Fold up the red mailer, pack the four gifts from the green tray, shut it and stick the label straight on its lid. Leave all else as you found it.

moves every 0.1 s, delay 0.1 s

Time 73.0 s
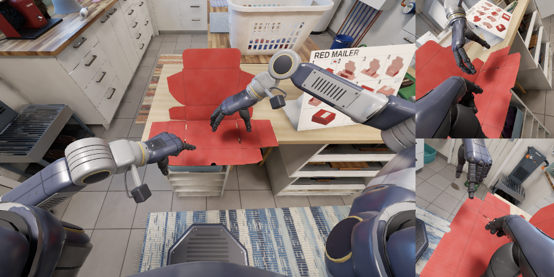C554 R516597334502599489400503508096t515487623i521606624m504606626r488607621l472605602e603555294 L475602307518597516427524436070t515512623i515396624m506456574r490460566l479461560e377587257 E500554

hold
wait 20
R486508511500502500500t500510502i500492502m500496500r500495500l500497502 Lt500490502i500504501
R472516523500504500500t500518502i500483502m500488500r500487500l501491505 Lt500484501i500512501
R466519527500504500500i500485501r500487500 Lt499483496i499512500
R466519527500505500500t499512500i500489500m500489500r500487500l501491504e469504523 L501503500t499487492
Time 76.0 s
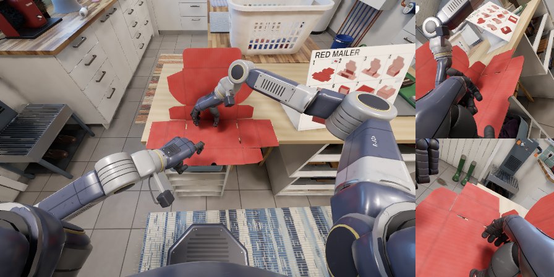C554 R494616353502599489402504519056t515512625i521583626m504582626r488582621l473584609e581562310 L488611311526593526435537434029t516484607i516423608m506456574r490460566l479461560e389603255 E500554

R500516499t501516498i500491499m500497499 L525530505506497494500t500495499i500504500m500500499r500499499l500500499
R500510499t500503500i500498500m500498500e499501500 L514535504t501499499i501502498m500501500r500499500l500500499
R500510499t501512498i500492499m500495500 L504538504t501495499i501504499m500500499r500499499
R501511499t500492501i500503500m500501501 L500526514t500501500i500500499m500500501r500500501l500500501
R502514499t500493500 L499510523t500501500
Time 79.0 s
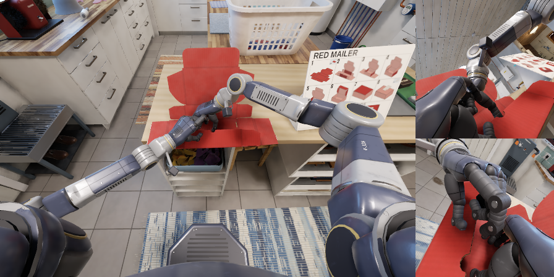C554 R494621356499600492402500520053t515512624i521581626m503579624r488581621l472583609e581566311 L494610345568551552459586468022t518478605i516425607m506456575r490460566l478461560e388599265 E500554

Rm501511504 Lt495502501
Rm501511504r500500501 Lt495503501
L500511507501500500500t495504501
Rm501512504 L501506501497498505500t495505501
L503500494493496510500
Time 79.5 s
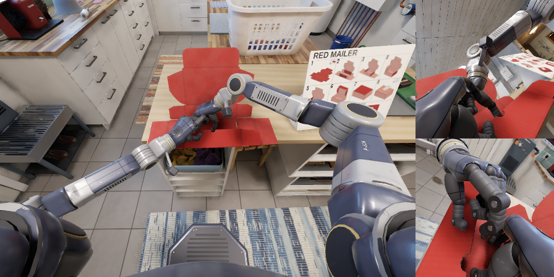C554 R494621355499600492402500520052t515513624i522581626m504579624r488581622l472583609e581566310 L494609344565556551457583465023t517479606i516425607m506456575r490460566l478461560e387599264 E500554

Ri499499500m501512505 L503497486491495512500t496506501
Rm501513505 L502498480490495513500t499504500
Rm500513505 L502502477489496513500
Rm500514505 L502504477488496513500t502501500
L502508477488495512500t502500499
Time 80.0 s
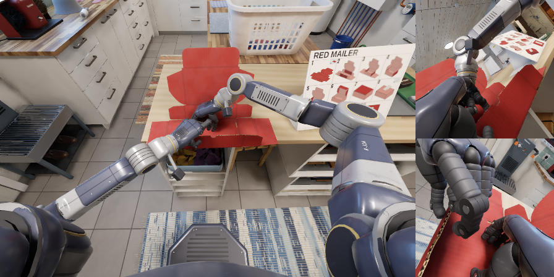C554 R493621355498600492402500520052t515513624i521580626m505578625r488581622l472583609e581566310 L495610332542581541442559444028t515484607i516425607m506456575r490460566l478461560e391605260 E500554

Rm500515504 L501510479489495511500t501499499
Rm499515504 L500507486493497507500t501498499
Rm499516504 Lt500498500
Lt500499500
hold
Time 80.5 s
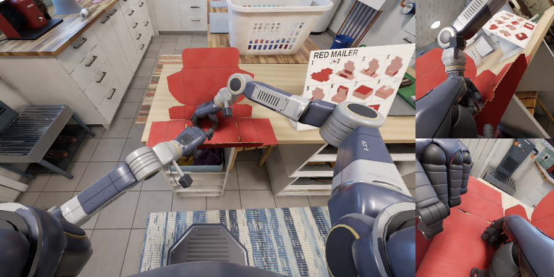C554 R493621355498600492402500519052t515513624i521580626m504579625r488581622l472583609e581566310 L494612327534587536440549437026t516482606i516425607m506456575r490460566l478461560e395608260 E500554

Rm499516504
hold
Rm499517504
L499502501
hold
L499502500
hold
Rm499517504
R501504497497500496500m499518504 L490495499497501503500
R502485497497501496500 L474483496492503507500
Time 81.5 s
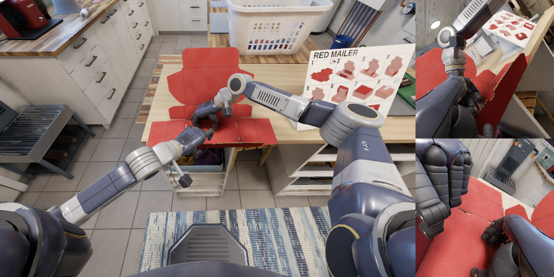C554 R494620354500600490402501520056t515513624i521580626m503588628r488581622l472583609e581566310 L491611326532589532438545436026t516482606i516425607m506456575r490460566l478461560e393606261 E500554

R502474497499505497500m500516502e505477501 L462475495490504510500e464449521
R505476496501512498500m501495499 L458473497491504510500
R509484493502517498500m501486497 L459475502492502508500
R511488493502518499500m501486497 L459479512494501506500
R511489495502518500500m500492498e514478492 L458482520496500505500e490480496
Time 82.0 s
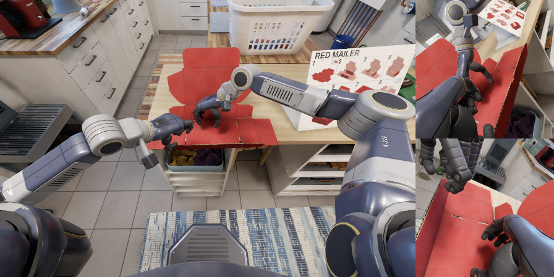C554 R497610352500600493409503541054t515513624i521580626m504584626r488581622l472583609e588555307 L471599328520596519430527434026t516482606i516425607m506456575r490460566l478461560e377581265 E500554

R510490496502518500500m500497499 L457483522496500504500e489475494
R509489496502518499500 L457483521496500503500
R509489495502518499500m500499500 L456482521496500504500
R509490494502518500500 L467487515497500503500
R510489495502518500500 L485494506
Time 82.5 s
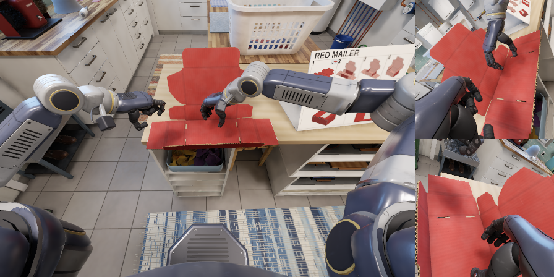C554 R503604350499600497428502569052t515513624i521580626m504580625r488581622l472583609e593542302 L448589339513598512428518433026t516482606i516425607m506456575r490460566l478461560e373572262 E500554

R510489496502518499500e500475494
R510489496503518499500
R507492496502514499500
R503497497501507500500
R501500499
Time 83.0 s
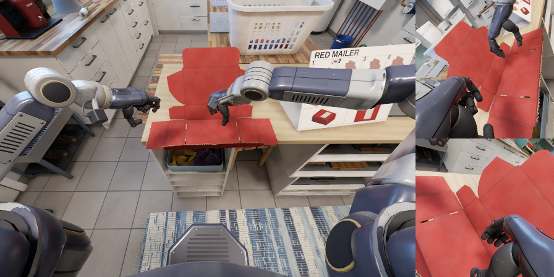C554 R506598349500600501448499586052t515513624i521580626m504580625r488581622l472583609e593533300 L447589339513598512428518433026t516482606i516425607m506456575r490460566l478461560e373571263 E500554

hold
hold
L501501499
R500501498
R501501497 L502501498
hold
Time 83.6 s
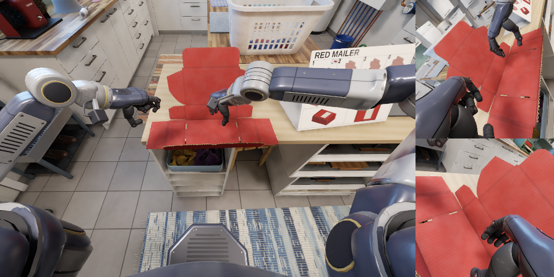C554 R506598349500600501448499586052t515513624i521580626m504580625r488581622l472583609e594533299 L448589339513598512428518433026t516482606i516425607m506456575r490460566l478461560e373571262 E500554

hold
hold
R502503493494502497500t500492500i500509500m500508500r500509500l500508500 Lt499507507i499492509
R505505487489505494500t500484500i500517500m500517500r500517500l500515497 Lt500512514i499484518
R506505484488505493500t500478500i500523499m500524500r500522500l500519493 Lt498521517i499477516
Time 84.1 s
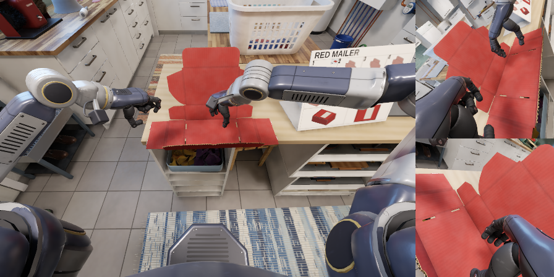C554 R507599346504600492452509587067t515506624i521588626m504588626r488589622l472591608e592531300 L448589339513598512428518433036t516487613i515416618m506456575r490460566l478461560e373571263 E500554

R506506484488505493500t500482499i500517498m500519500l500513494 L499500502499500501500t498523510i500479506
R506506484488505493500r500509499e489493505 L497500519496501505500t502517503e503482523
R506506485488505493500r500505499 L495501537493501508500t501509499e509471542
R507506486488505493500 L493501546491501510500t500504499
R506506486489505494500 L493500546490501511500
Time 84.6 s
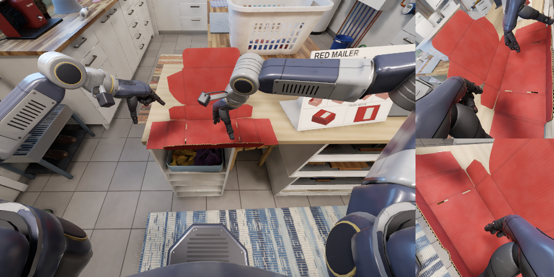C554 R511602336515593467464536586096t515488623i521602625m504607626r488607621l472604602e587529303 L445589355501600500426501433070t515512623i515397624m506456575r490460566l478461560e377562277 E500554

R504504490493503496500 L493499545491501511500
R502504495 L494502542492501510500e530476544
R501519498 L495515530494500507500
R501534499e497515507 L497529517497500505500
R500530499e497512506 L500541505
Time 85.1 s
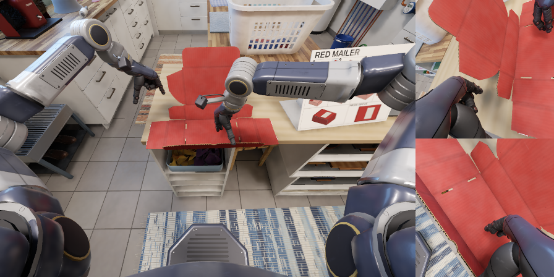C554 R512610334517591463466541585096t515488623i521602625m504607626r488607621l472604602e585533305 L441595371488599488426483435070t515512623i515397624m506456575r490460566l478461560e389555295 E500554

R499518499e497507504 L503546497
R499512499 L505542492
R501511499 L507533489
R502509498 L510517484
Rm500503500 L512501480
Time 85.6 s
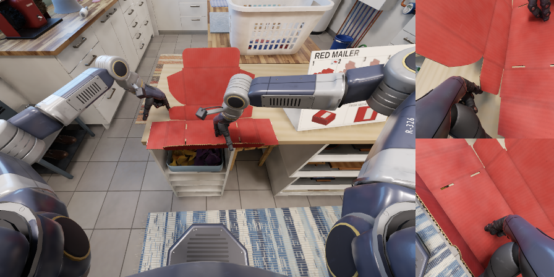C554 R512616335516592465466539586096t515487623i521602625m504603625r488607621l472604602e584536307 L445614367487599489426483435070t515512623i515397624m506456575r490460566l478461560e388565293 E500554

R502507497m500504500 L511494478i500497499e492494492
Rt501501500m500505500 L510492477i501497499
L511492478i501496499
Rm500506500 L514492479
Rt500501501m500507500 L517493482
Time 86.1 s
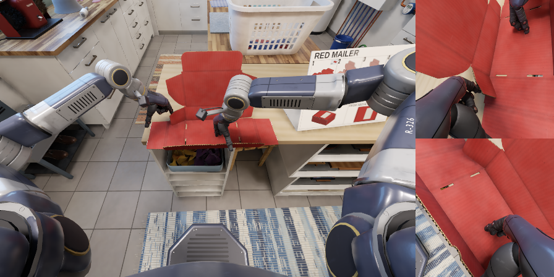C554 R511616335516592465466538586096t516487623i521602625m504603625r488607621l472604602e584536307 L450610355487599489426483434072t515512623i515393623m506456575r490460566l478461560e384563289 E500554

Rm501508500 L520495485i501499500
L523496489
Rt500502500m501509500 L525498493e509494512
L524499499i501499500e512493515
Rm500510500 L523500503e512494515
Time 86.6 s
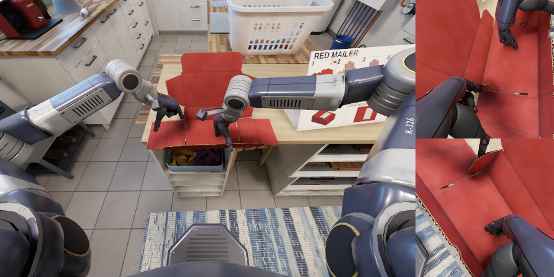C554 R511616336516593466466538586096t516489623i521603625m504603625r488607621l472604602e584536307 L463608351487598489426483435072t515512623i515394623m506456575r490460566l478461560e387561293 E500554

L520501506i501500500
Rt500499501m500511500 L517501507
Rm500512499 L510501505
Rt500499500
Rm500513499 Li500496499
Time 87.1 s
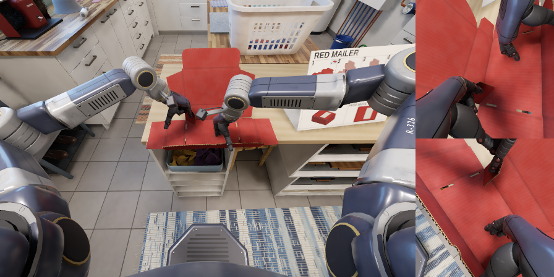C554 R511616336516593466466538586096t516487623i521603625m504604626r488607621l472604602e584535307 L469607353487598489426483435070t515512623i516397625m506456575r490460566l478461560e392560299 E500554

Rm500513498 Li500495498
Rm500514498
hold
Rm500514498 L500501501
Rm500515497
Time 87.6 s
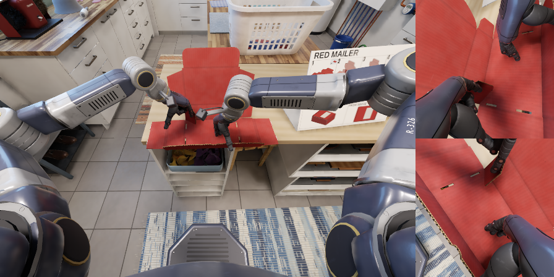C554 R511616336516593466466538586096t515488623i521603625m504604626r488607621l472604602e584535307 L469607353487599489426483435072t515512623i516393623m506456575r490460566l478461560e392560299 E500554

hold
Rm500516497
hold
Rm500516497 Li499500500
Rm500517497
Li500501500
Rm500517496
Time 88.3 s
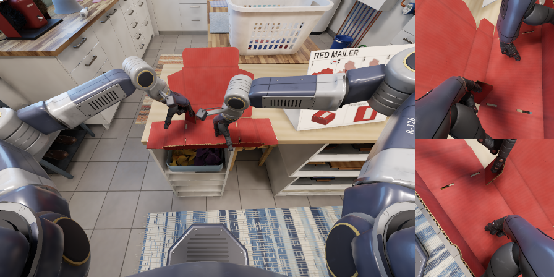C554 R511616335516593466466538586096t515488623i521603625m504605626r488607621l472604602e584535307 L469607353487599489426483435072t515512623i515394623m506456575r490460566l478461560e392560299 E500554

hold
Rm500518496 Li501500500
Li500502500
Li500503501
Rm500518496 Li500504501
